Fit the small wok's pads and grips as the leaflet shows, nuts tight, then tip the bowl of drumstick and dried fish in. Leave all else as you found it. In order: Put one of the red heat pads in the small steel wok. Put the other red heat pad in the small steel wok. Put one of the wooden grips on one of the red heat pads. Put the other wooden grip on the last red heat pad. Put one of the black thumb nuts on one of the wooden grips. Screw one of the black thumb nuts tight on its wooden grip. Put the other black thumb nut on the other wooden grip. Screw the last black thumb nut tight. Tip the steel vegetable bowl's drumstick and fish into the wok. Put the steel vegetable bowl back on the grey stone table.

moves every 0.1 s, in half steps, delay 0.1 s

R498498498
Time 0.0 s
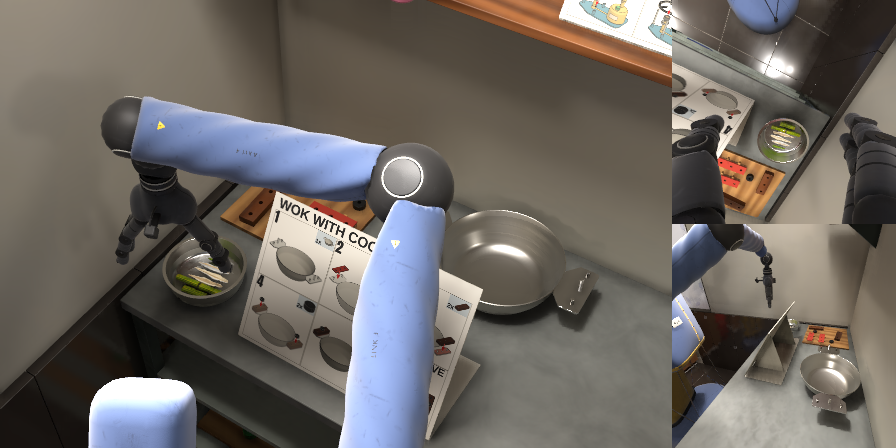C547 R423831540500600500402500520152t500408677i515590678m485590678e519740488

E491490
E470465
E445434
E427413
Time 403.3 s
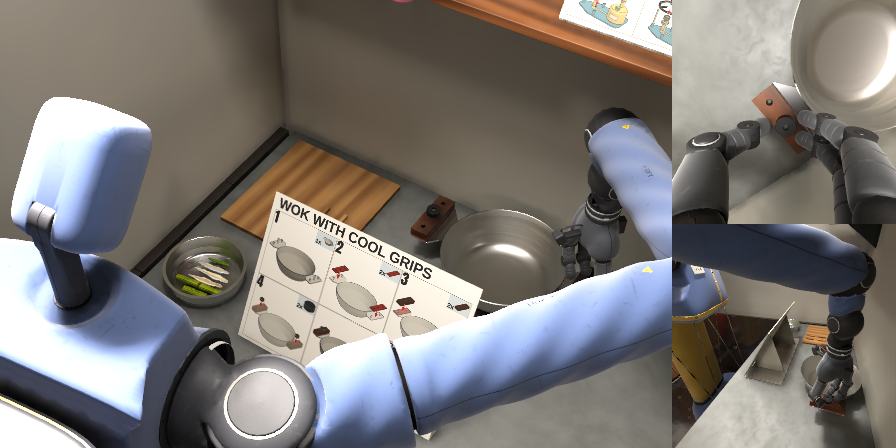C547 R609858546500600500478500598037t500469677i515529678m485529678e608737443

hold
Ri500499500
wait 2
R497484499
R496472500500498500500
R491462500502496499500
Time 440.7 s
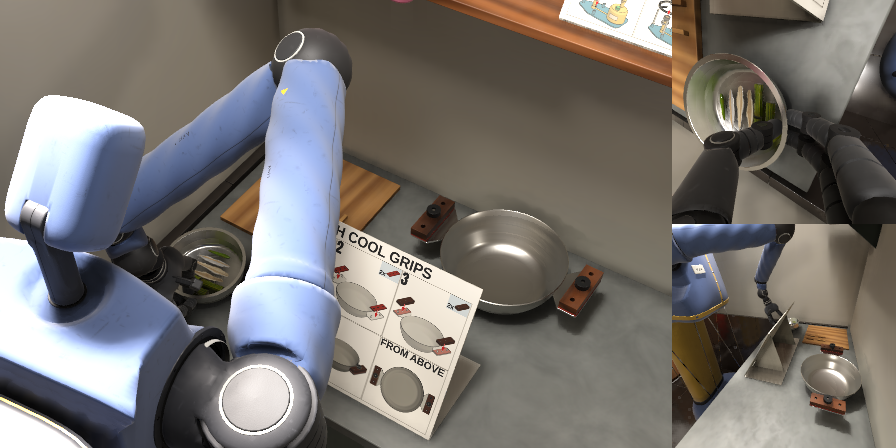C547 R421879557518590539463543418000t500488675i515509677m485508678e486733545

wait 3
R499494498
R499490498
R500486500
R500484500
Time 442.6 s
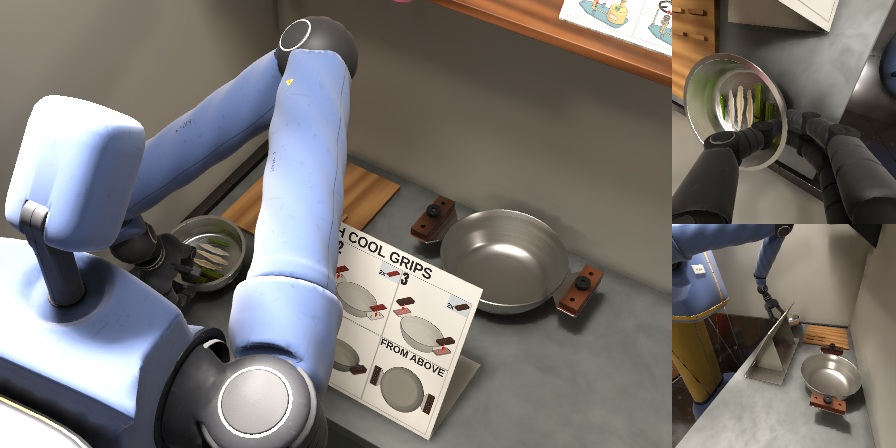C547 R421871558518590540463543418000t500488675i515509677m485508678e488727544

R504494507
R509490516
R515486526502502499500
R520484532502504499500e527486494
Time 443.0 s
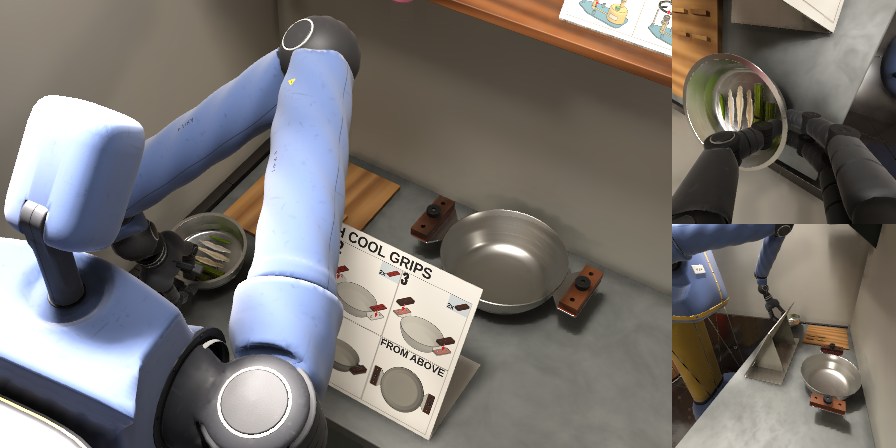C547 R423870560518590540463543418000t500488675i515509677m485508678e491726543

R522482536500504500500e530484493
R523482538500504500500
R521484539
R521484539502504499500
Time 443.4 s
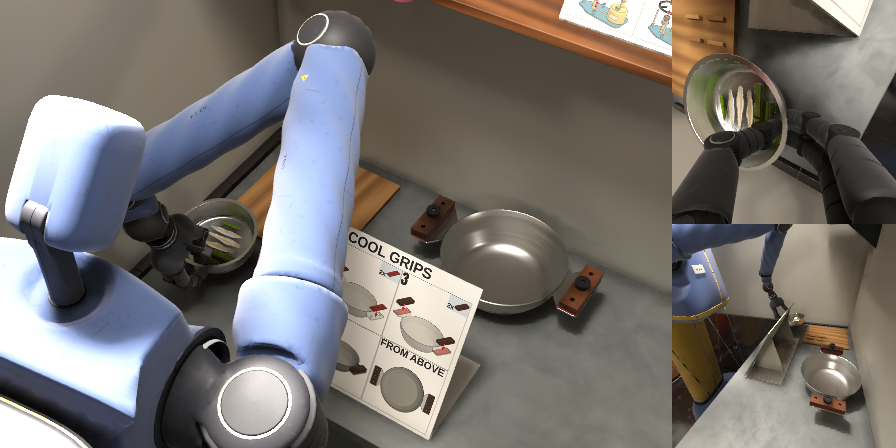C547 R428866569519590539460543419000t500488675i515509677m485508678e497723542

R521482539
R523480538503504501500
R523480538503504501500
R520482537502504499500e519490494
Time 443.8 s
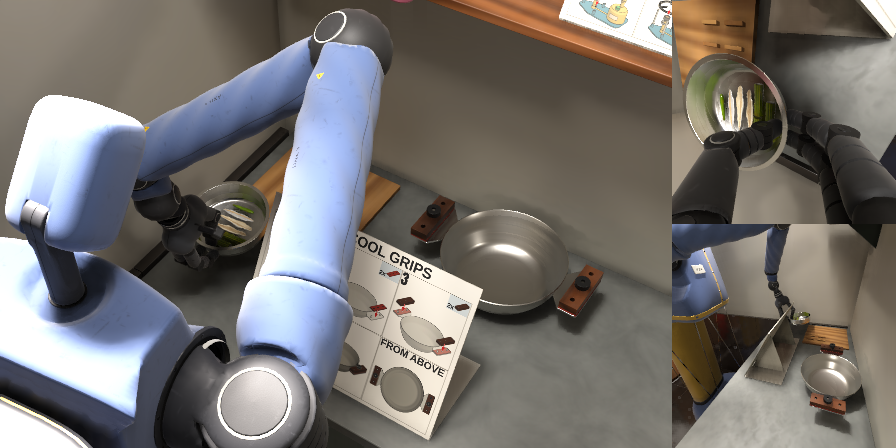C547 R433864577520590539458543420000t500488675i515509677m485508678e502722540

R520484539e519490494
R520484539500502500500e519494494
R519482538500504500500
R520480537502504499500
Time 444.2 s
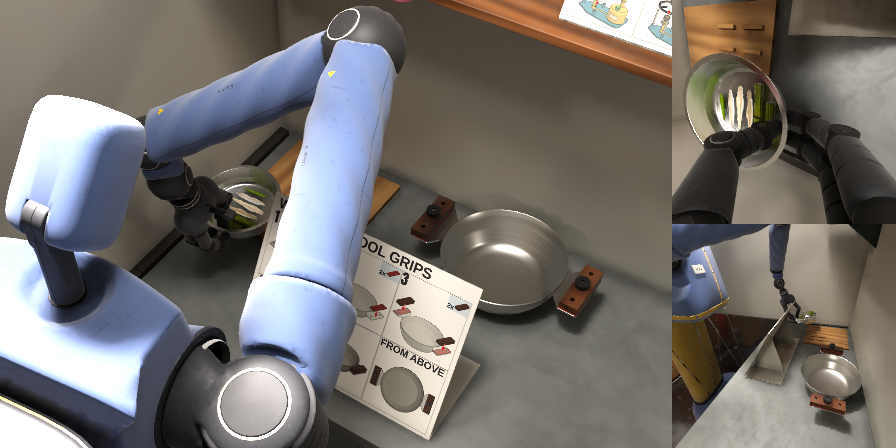C547 R438861585521590538456543421000t500488675i515509677m485508678e506719539

R520482537502504499500
R521482539t500521489m500480490
R521482539503504501500
R520482537
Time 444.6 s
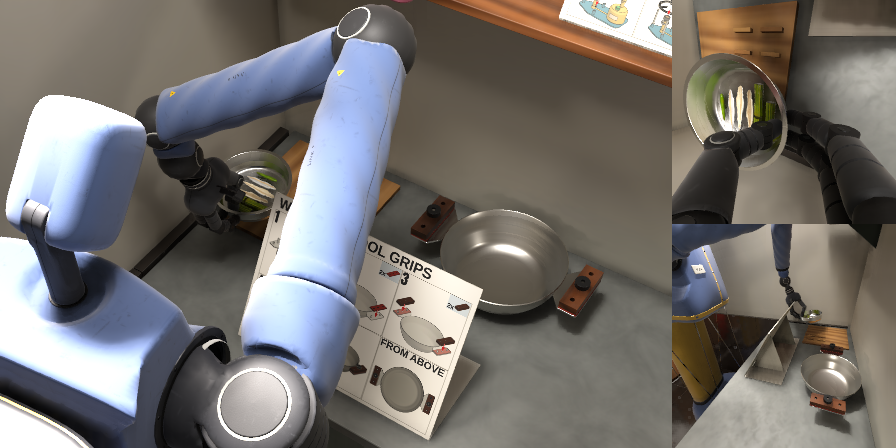C547 R443857594522590537454543422000t500488675i515509677m485508678e509718538

R519482538502504499500e507494496
R520482537e505494497
R520480537502504499500e510496497
R519480535500504500500e510498497
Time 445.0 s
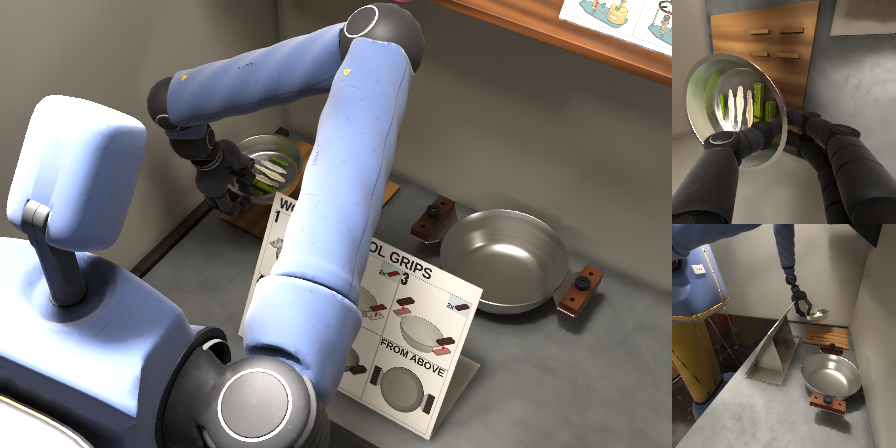C547 R448853604523590537452543424000t500488675i515509677m485508678e512716536

R523482533500504500500e510500497
R525484529502504499500e511500496
R530484525502510499500e510500497
R534484520502514499500e508502498
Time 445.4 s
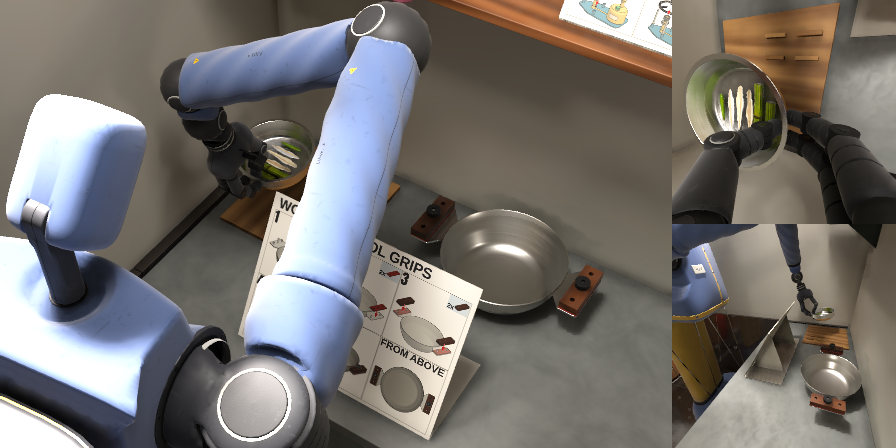C547 R453851610523590536449543425000t500488675i515509677m485508678e514716536

R535482517502516499500e510500497
R536482515502516499500e510500497
R540482514502516499500e510500497
R542484514501516497500
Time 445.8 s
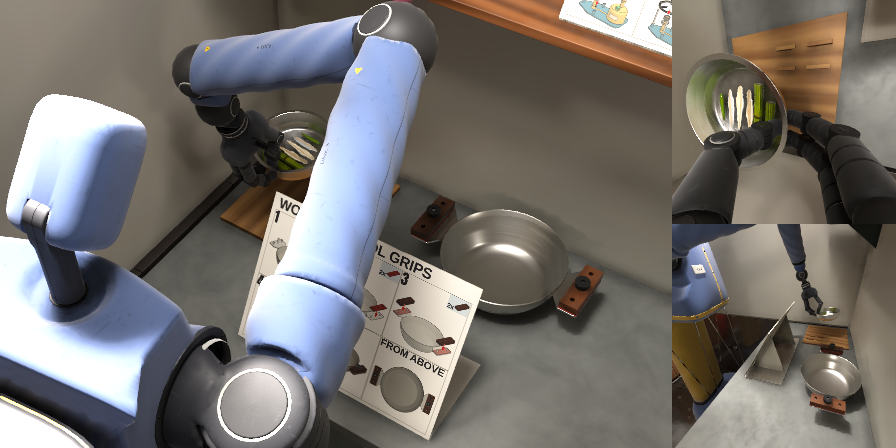C547 R463847615528590533440543433000t500488675i515509677m485508678e517715534

R542486509499516498500
R539488504500516500500
R538490499502514499500
R540490494501512497500
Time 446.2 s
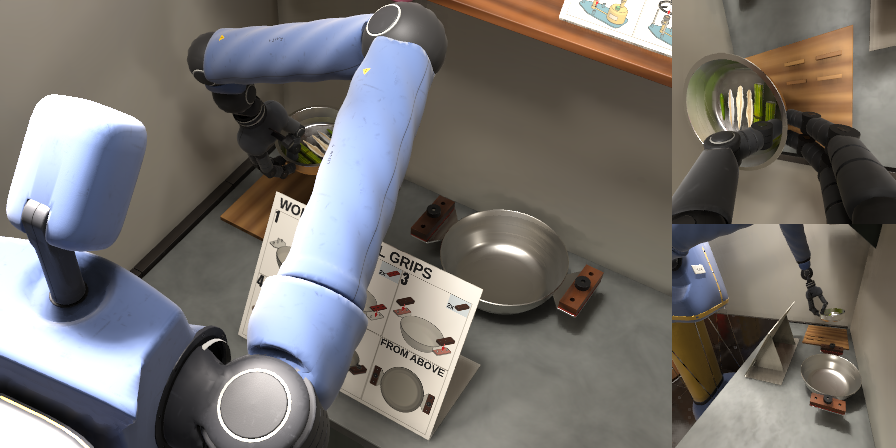C547 R472845617531590529432543440000t500488675i515509677m485508678e521715533

R540492485501512497500
R538494477502512499500
R537496475500510500500
R535496476499510498500e522498490
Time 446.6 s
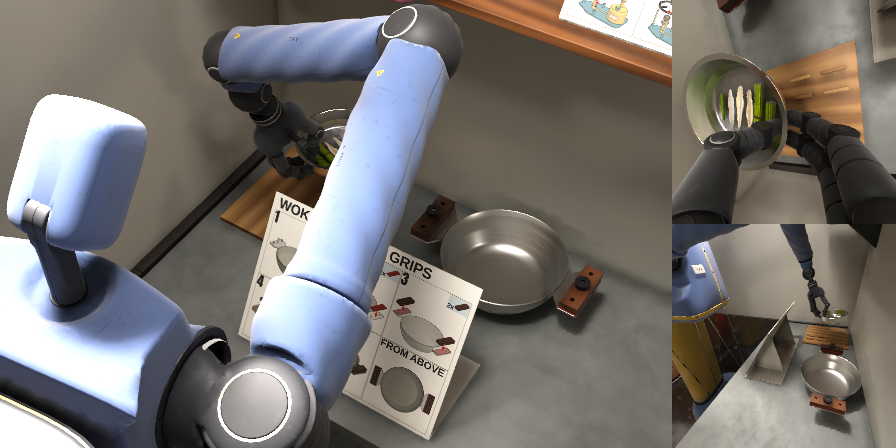C547 R481844614534590527428543446000t500488675i515509677m485508678e525714531

R528496480499510498500e514496492
R519496485
R510496492501502497500
hold
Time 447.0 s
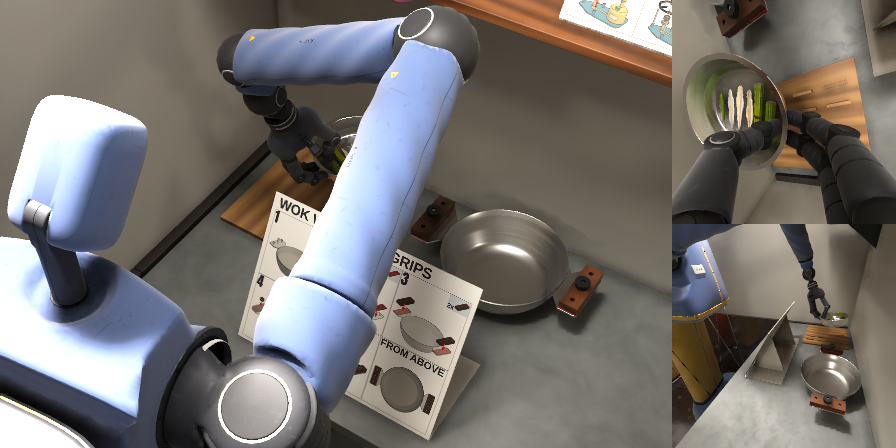C547 R488844609535590524425543450000t500488675i515509677m485508678e530713529

R497496499
hold
R497496499500502500500
hold
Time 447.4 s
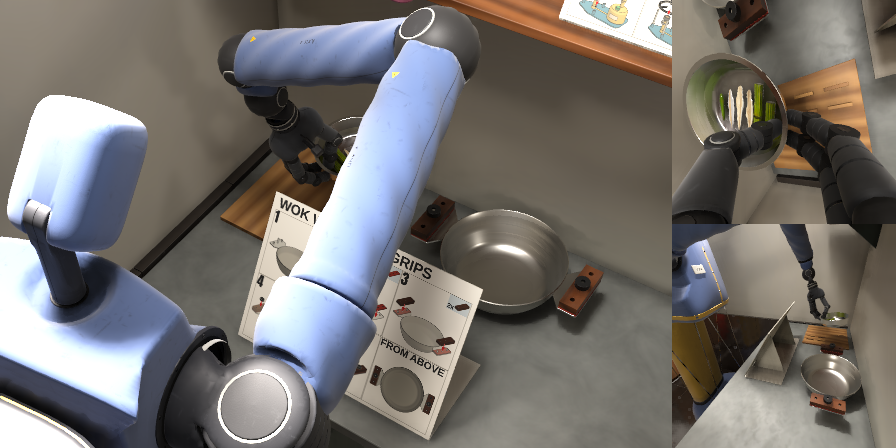C547 R488844609536590524425543451000t500488675i515509677m485508678e530713529

R503496496
R509494491500502500500
R519494485500506500500
R531496481502510499500
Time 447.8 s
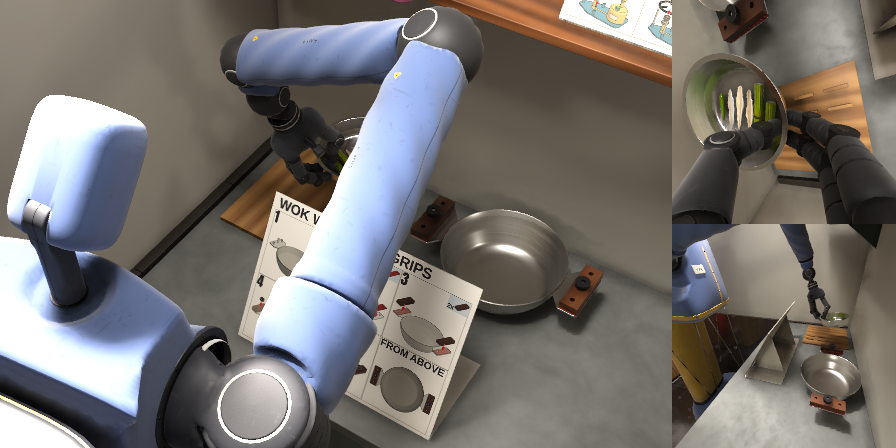C547 R490843608535591523423542452000t500488675i515509677m485508678e532713527

R536496478501510497500
R534496479499510498500
R534496479500510500500e517490489
R535494476500510500500e507472487
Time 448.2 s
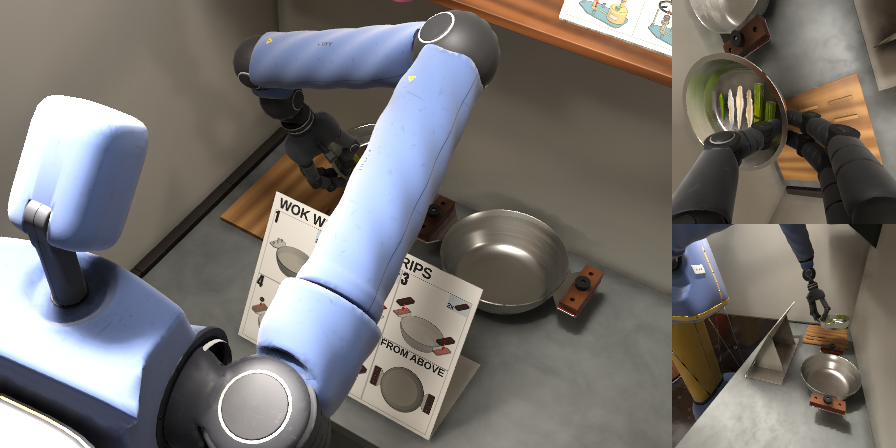C547 R497843604537590521420543457000t500488675i515509677m485508678e536713525

R535492476499510498500e502470487
R535494476499512498500e512488489
R536494478500512500500e523500487
R537496480500512500500e525502486
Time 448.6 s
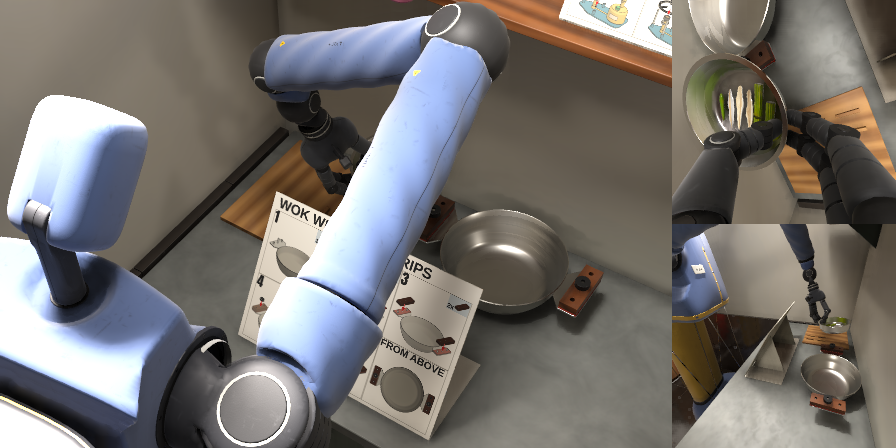C547 R506843598539591517417543465000t500488675i515509677m485508678e540707521

R537498480499512498500e521504488
R534496479499512498500e522508490
R534496479499514498500e522508490
R537498480501516497500e519504489
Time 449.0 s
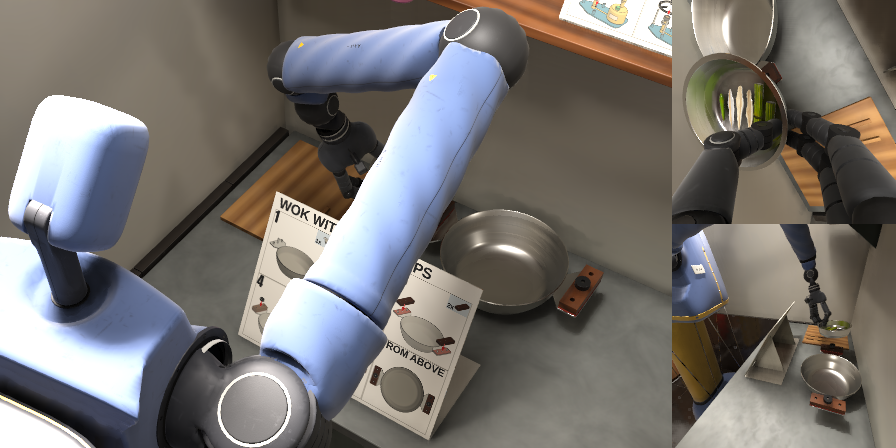C547 R514843594540591514414542471000t500488675i515509677m485508678e545707518

R538500481501514497500e519506489
R535500481499514498500e523506487
R535500481499514498500e523506487
R535498481499516498500e521508488
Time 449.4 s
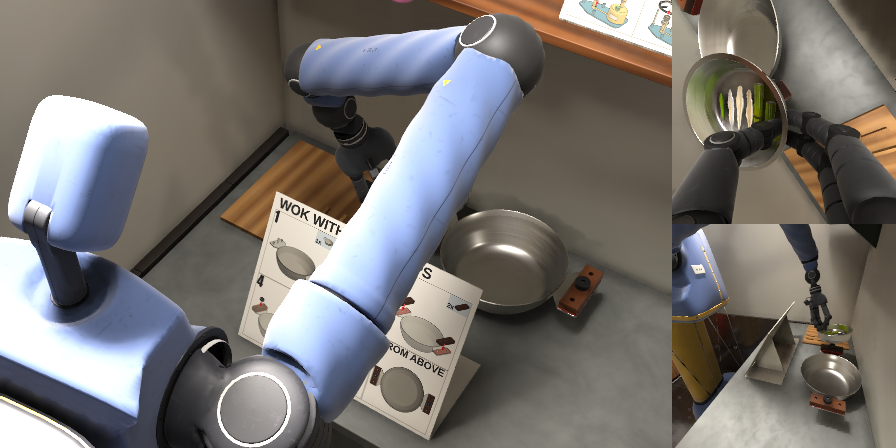C547 R523843590541591510411542481000t500488675i515509677m485508678e549707515

R533496482499516498500e519508489
R528496485501514497500e522514490
R523494487503512501500e532520484
R518492490504508507500
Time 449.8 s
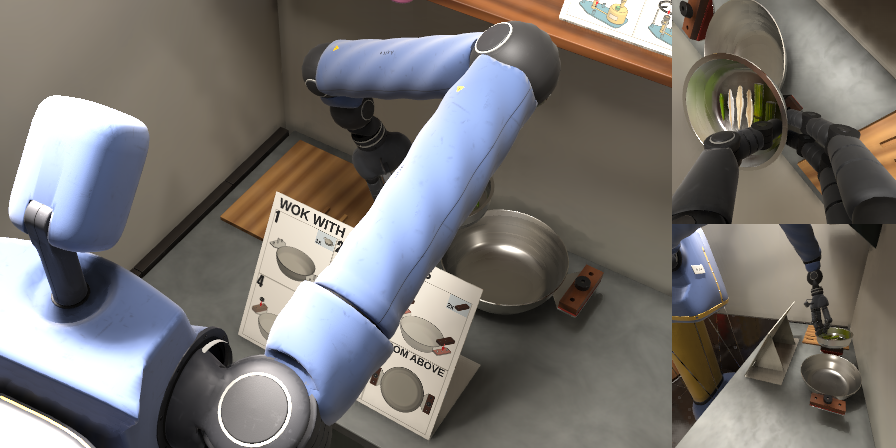C547 R531844586542591505410542492000t500488675i515509677m485508678e556710511

R511488491506502511500
R504486495507500512500
R499484498507500512500
R497484499507500512500
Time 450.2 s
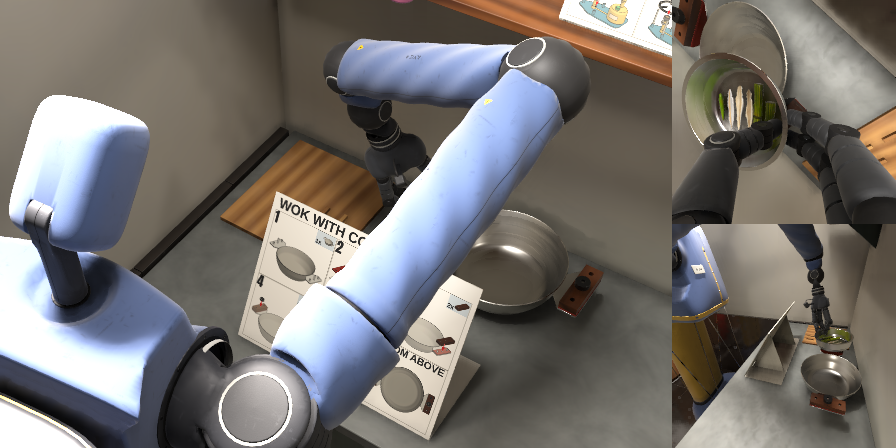C547 R534842584535593507407535496000t500488675i515509677m485508678e563710505

R498484501508500514500
R500486500508498514500t500521490m500479489
R501486497508498514500
R502486495508500514500
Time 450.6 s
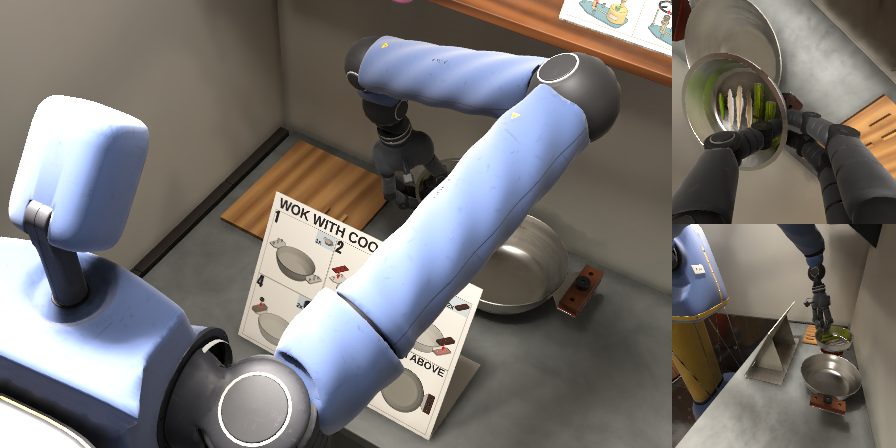C547 R534840585525596513403526497000t500488676i515509677m485508678e572710497

R500486496508500514500
R500486496508500514500
R501486497508500514500
R503486496508500514500
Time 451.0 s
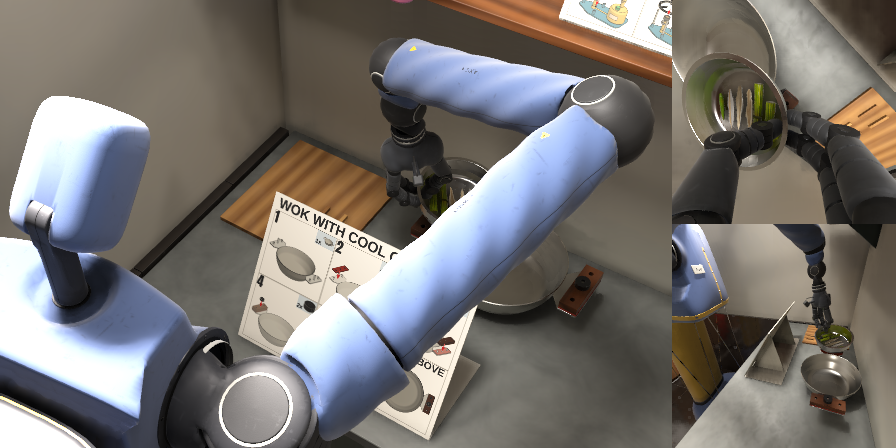C547 R534837584513597519401514499000t500488676i515509677m485508678e582713486

R502486495508498514500e537514455
R503486494508498514500e537514452
R504486495508500514500e535518456
R504486495508500514500e533522457
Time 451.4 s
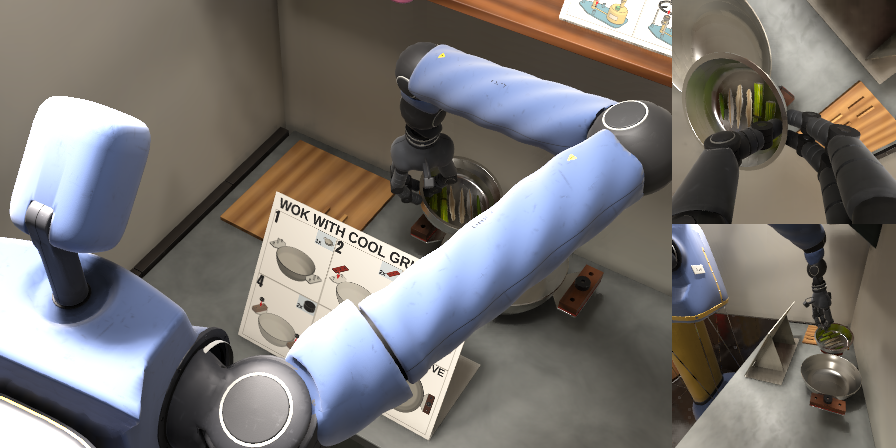C547 R535835584504597524400504498000t500488676i515509677m485508678e588715478

R503488496508498514500e532522455
R504488495508498514500e533522452
R506488494508500514500e531524453
R505488493508500514500e531528453
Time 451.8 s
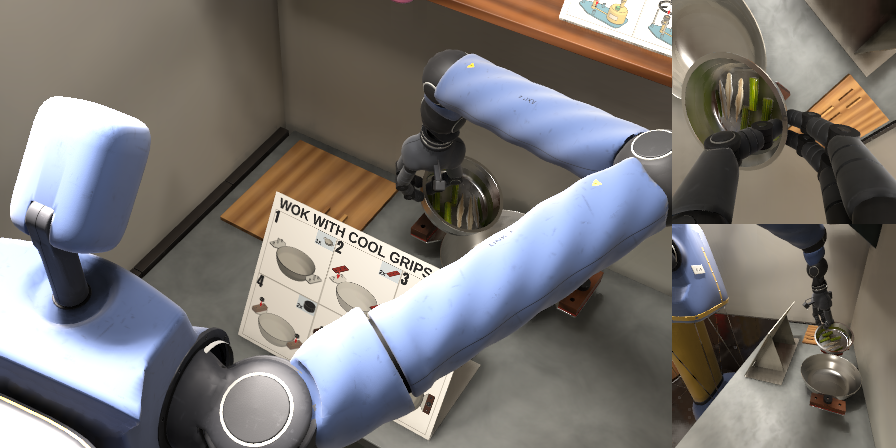C547 R536833583493595529400493498000t500488676i515509677m485508678e594718468

R505488493508498514500e530526451
R505488493508498514500e527524453
R505488493508498514500e528526451
R507490492509500513500e523528455
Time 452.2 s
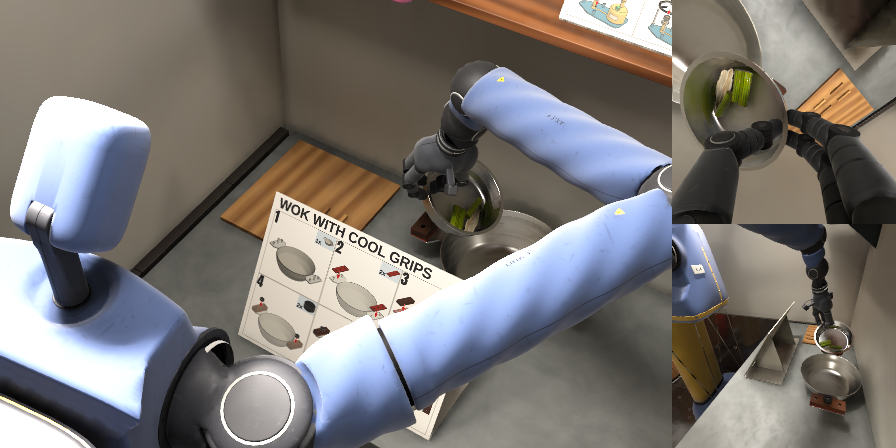C547 R538831582482592534402483496000t500488676i515509677m485507678e600723459

R507490492509500511500e521526459
R503492494505498509500e517520468
R501492497503498505500e510514481
R500494500502500504500e504508491
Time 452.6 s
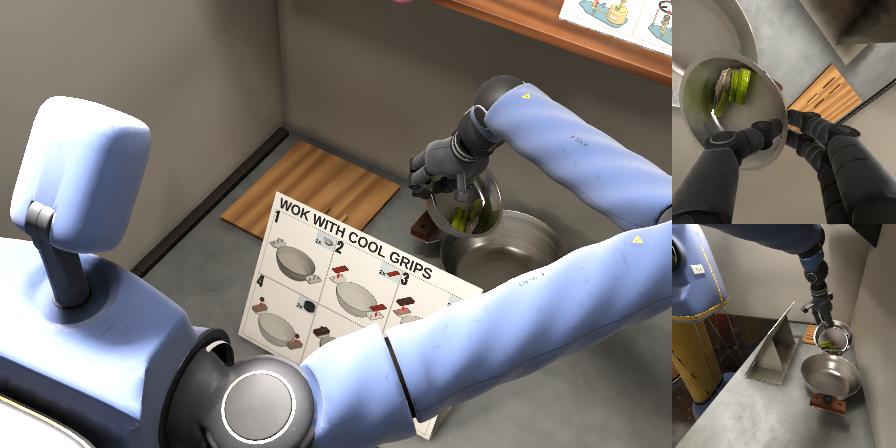C547 R539830580474588539404474494000t500488676i515509677m485507678e604727450

hold
hold
hold
hold
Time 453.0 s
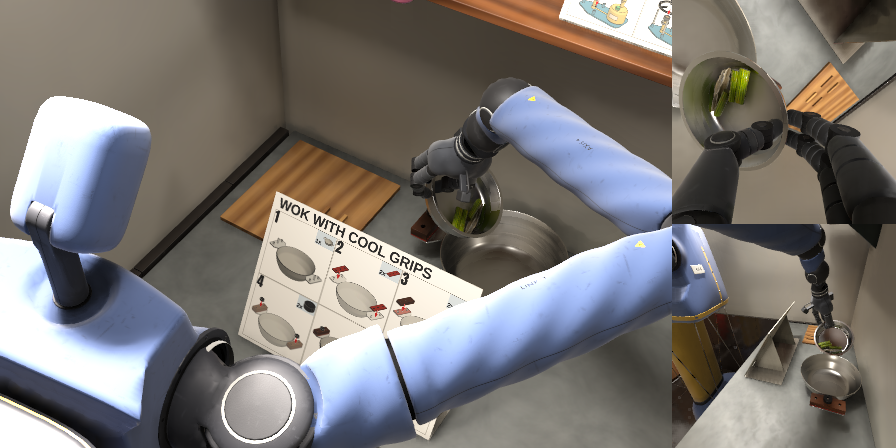C547 R540830581472588540404472494000t500488676i515509677m485507678e605728449

R496496497
R495494498
hold
hold
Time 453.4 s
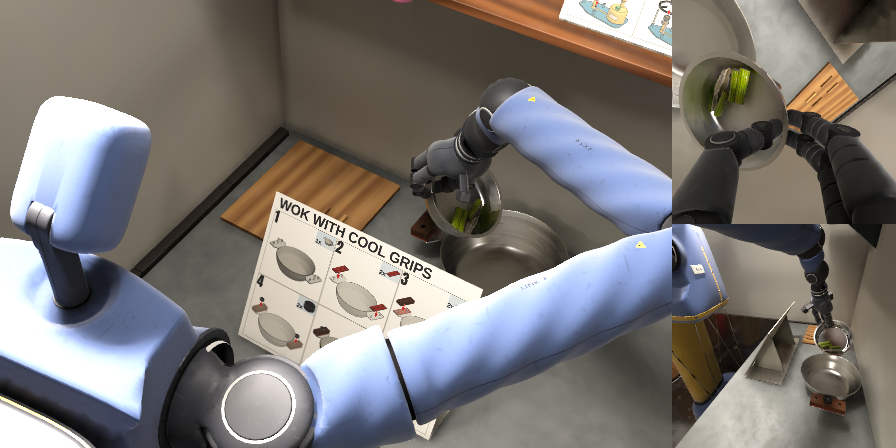C547 R539829580472588540404472494000t500488676i515509677m485507678e605728449

hold
R499496498503500501500
R501496497504500503500
R504496495504500507500
R506496494505498509500
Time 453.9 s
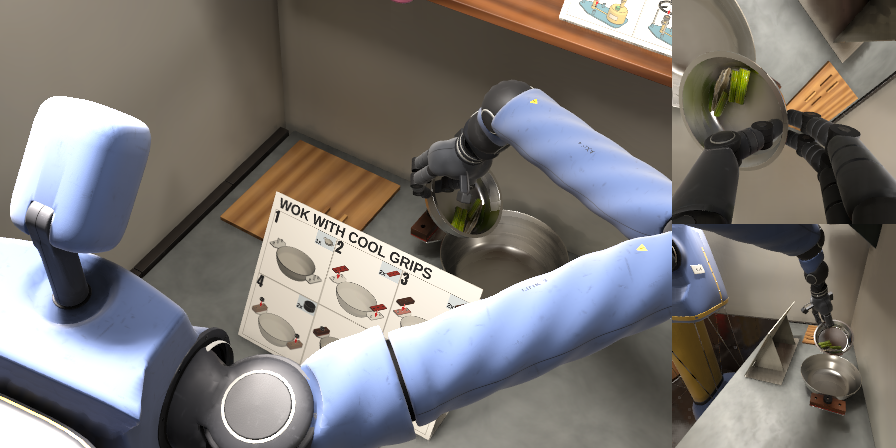C547 R540829580471587541404471494000t500488676i515509677m485507678e606729447

R508496493507498508500
R506494494508500510500
R506494494508500510500
R508494493508498510500
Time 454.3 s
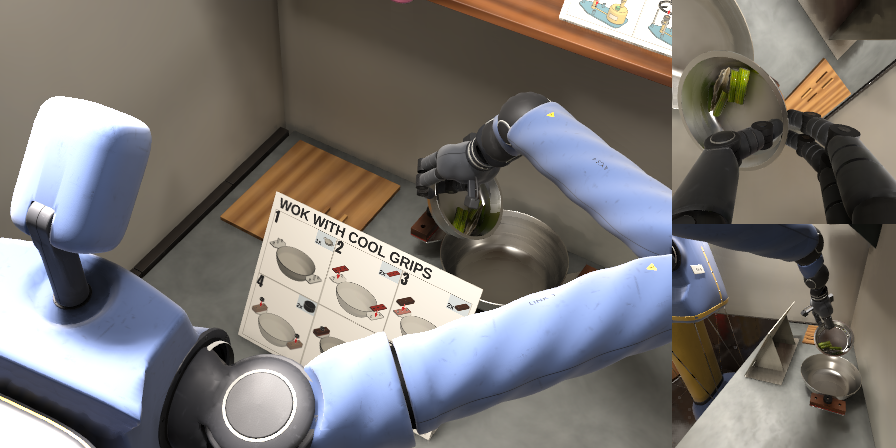C547 R541829579465583544407465492000t500488676i515509677m485507678e608733441

R506496494508498510500
R508496493506500511500
R506494494505500509500
R505496493507500508500
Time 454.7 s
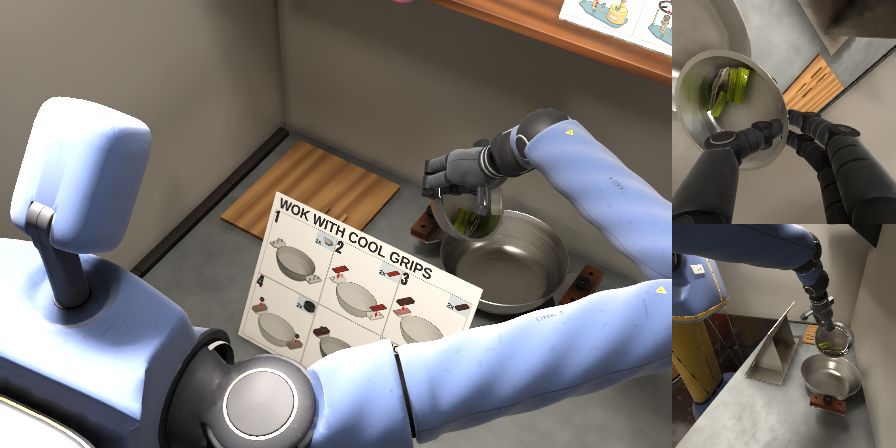C547 R544828578458577548410457489000t500488676i515509677m485507678e610738433

R505498493508500510500
R507496492508500510500
R509496491508500510500
R507498492508498510500
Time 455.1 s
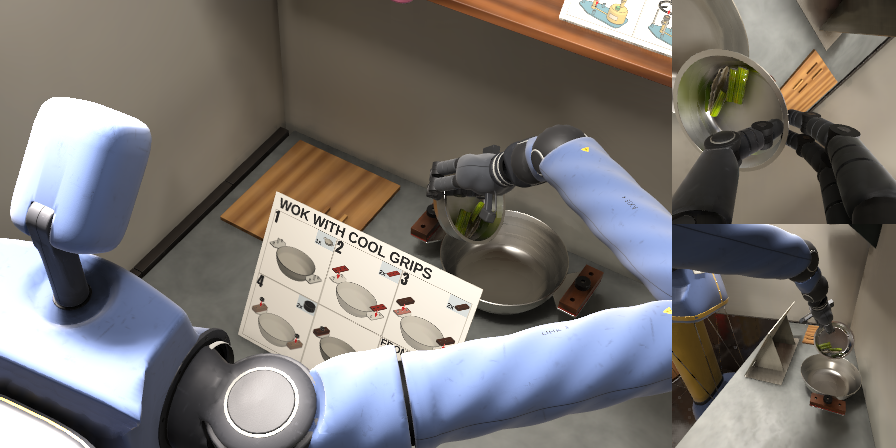C547 R545828577452571552413452487000t500488676i515510678m485507678e612742427

R508498493508500510500
R508496493508500510500
R507498492508500510500e504514475
R509498491508500510500
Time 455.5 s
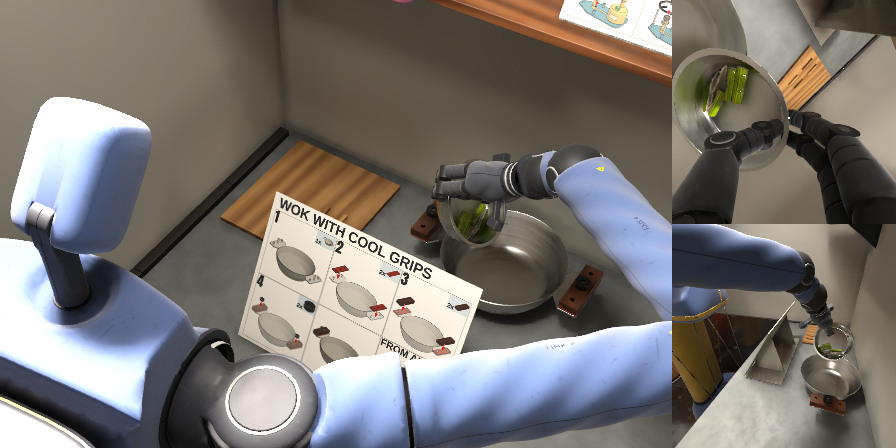C547 R547828576448565555417447484000t500488676i515510678m485507678e613745423

R509498491508500510500t500520490i500482491
R510498492507500508500
R510496492508500510500
R510498492508500510500
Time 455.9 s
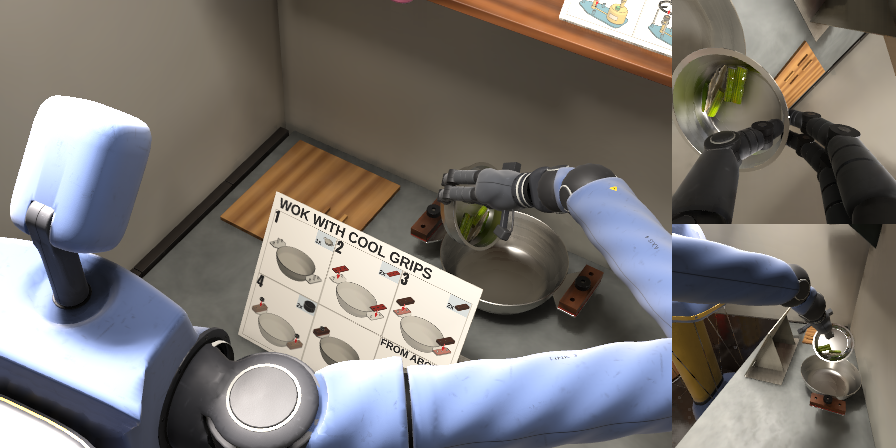C547 R549828574443559558421442481000t500488676i515510678m485507678e613748418

R509500491508500510500
R509498491508500510500
R508498489506500511500
R507496492508500510500
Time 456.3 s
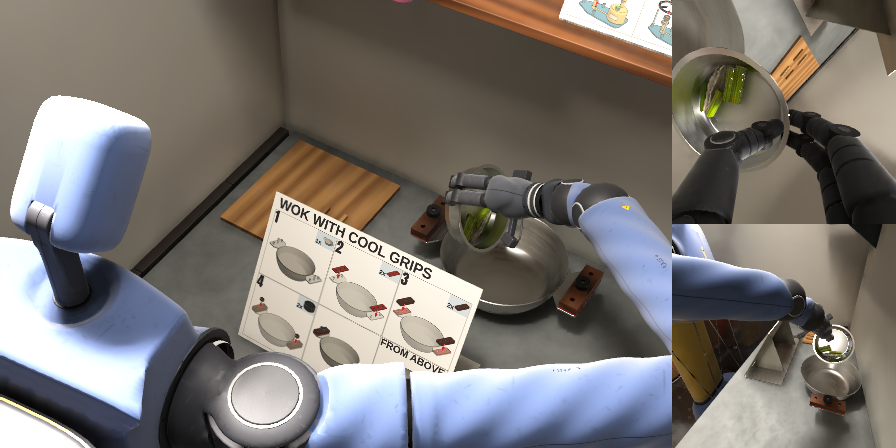C547 R552828573439551561425437478000t500488676i515510678m485507678e614752413

R508496493508500510500
R510498492507500508500
R510496490508500510500
R509496491508500510500
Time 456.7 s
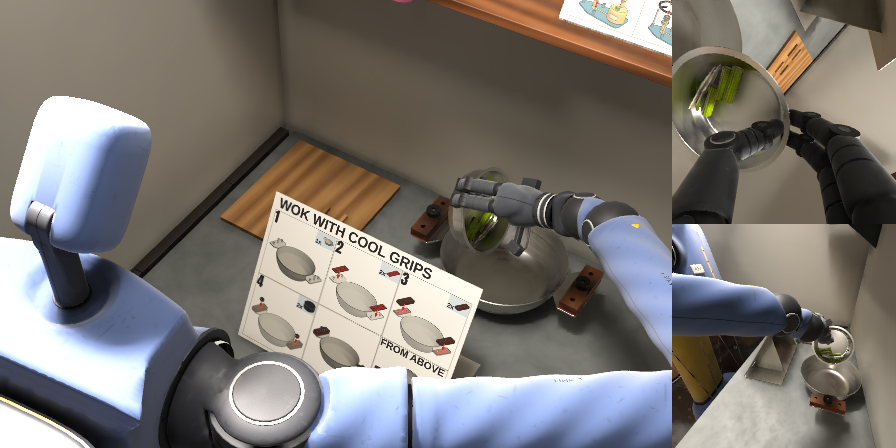C547 R554828571436544563430433475000t500488676i515510678m485507678e614755409

R509498491508500510500
R510496492508500510500
R510498490508500510500
R510496490508500510500
